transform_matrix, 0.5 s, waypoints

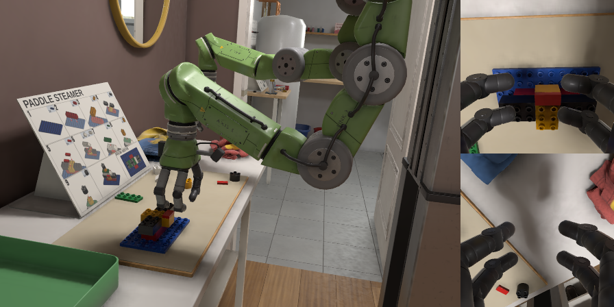R 520 -391 136, 0 0 -100, -57 -82 0, 44, tips 19 -30 146, 18 30 147, -18 29 147, -18 -30 146. L 425 160 78, 0 -1 -100, 6 100 -1, 42, tips 19 29 131, 18 -29 131, -18 -29 131, -18 29 131. Base. Camera 166 985 433, 18 -95 -26, -98 -20 6
right matrix: 0.820 -0.573 0.001 0.520 -0.573 -0.820 0.001 -0.391 0.001 -0.002 -1.000 0.136; gripper: 0.044; thumb: 0.019 -0.030 0.146; index: 0.018 0.030 0.147; middle: -0.018 0.029 0.147; ring: -0.018 -0.030 0.146
left matrix: -0.998 0.064 0.003 0.425 0.064 0.998 -0.008 0.160 -0.003 -0.008 -1.000 0.078; gripper: 0.042; thumb: 0.019 0.029 0.131; index: 0.018 -0.029 0.131; middle: -0.018 -0.029 0.131; ring: -0.018 0.029 0.131
base: 0.000 0.000 0.000

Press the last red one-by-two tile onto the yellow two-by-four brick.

right matrix: 0.820 -0.573 0.002 0.520 -0.573 -0.820 0.002 -0.391 0.000 -0.002 -1.000 0.136; index: 0.018 0.029 0.146; middle: -0.018 0.029 0.146
left matrix: -0.799 0.602 0.002 0.415 0.602 0.799 -0.001 0.004 -0.002 0.000 -1.000 0.082; index: 0.018 -0.028 0.130; middle: -0.018 -0.030 0.131; ring: -0.018 0.029 0.130
